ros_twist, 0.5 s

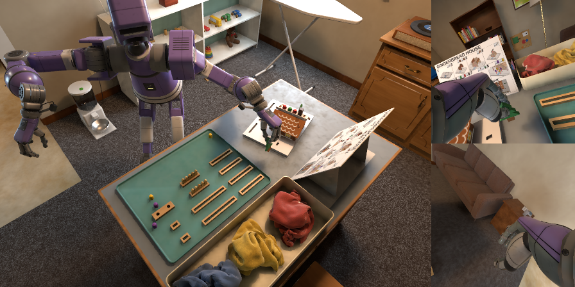R 458 -367 1002, 0 0 -100, 90 -43 0, 34, tips 15 22 125, 24 71 126, 6 71 125, -10 40 66. L 375 554 946, 26 2 -97, -57 -81 -17, 3, tips 15 -37 124, 24 -54 126, 7 -56 125, -11 -43 56. Base. Camera 1143 317 1816, -65 1 -76, 1 100 -1

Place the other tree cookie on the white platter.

right_twist: {linear: {x: 0.000, y: 0.000, z: 0.000}, angular: {x: 0.00, y: 0.00, z: 0.00}}
right_gripper: {position: 0.034}
right_thumb: {thumb_x: 0.000, thumb_y: 0.000, thumb_z: 0.000}
right_index: {index_x: 0.000, index_y: 0.000, index_z: 0.000}
right_middle: {middle_x: 0.000, middle_y: 0.000, middle_z: 0.000}
right_ring: {ring_x: 0.000, ring_y: 0.000, ring_z: 0.000}
left_twist: {linear: {x: -0.124, y: 0.093, z: -0.022}, angular: {x: 0.06, y: -0.02, z: 0.08}}
left_gripper: {position: 0.000}
left_thumb: {thumb_x: 0.000, thumb_y: 0.000, thumb_z: 0.000}
left_index: {index_x: 0.000, index_y: 0.000, index_z: 0.000}
left_middle: {middle_x: 0.000, middle_y: 0.000, middle_z: 0.000}
left_ring: {ring_x: 0.000, ring_y: 0.000, ring_z: 0.000}
cmd_vel: {linear: {x: 0.000, y: 0.000}, angular: {z: 0.000}}
